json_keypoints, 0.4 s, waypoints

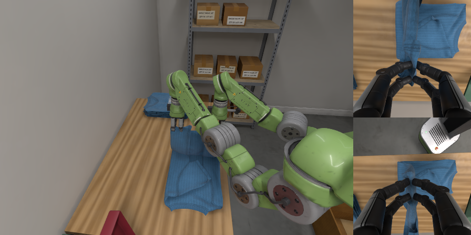R 530 46 252, -1 0 -100, -79 61 1, 0, tips 19 -9 145, 18 7 143, -18 8 144, -18 -9 144. L 644 194 251, 0 0 -100, -79 62 0, 0, tips 18 10 145, 18 -5 144, -18 -7 144, -18 8 144. Base. Camera -1 580 868, 69 -41 -59, -51 -86 0
{"right": {"points": [530.8, 46.3, 372.1, 537.8, 40.0, 252.0, 521.8, 52.4, 252.1], "thumb": [18.9, -9.5, 144.7], "index": [18.4, 6.8, 143.3], "middle": [-18.4, 8.2, 144.3], "ring": [-18.4, -8.9, 144.3]}, "left": {"points": [644.0, 194.5, 371.0, 635.9, 200.2, 251.0, 651.7, 187.9, 251.0], "thumb": [18.3, 10.1, 144.5], "index": [18.4, -5.3, 143.5], "middle": [-18.4, -7.1, 144.1], "ring": [-18.4, 8.2, 144.3]}, "base": [0.0, 0.0, 0.000]}

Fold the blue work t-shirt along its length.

{"right": {"points": [528.2, 47.6, 372.1, 536.0, 41.1, 252.1, 520.2, 53.4, 252.1], "thumb": [18.9, 11.2, 133.5], "index": [18.4, -20.9, 126.1], "middle": [-18.4, -20.8, 126.5], "ring": [-18.4, 19.8, 126.6]}, "left": {"points": [641.6, 195.8, 371.0, 634.2, 201.2, 251.0, 649.9, 188.9, 251.1], "thumb": [18.3, -10.8, 132.6], "index": [18.4, 22.2, 125.8], "middle": [-18.4, 22.7, 125.1], "ring": [-18.4, -21.9, 125.2]}}
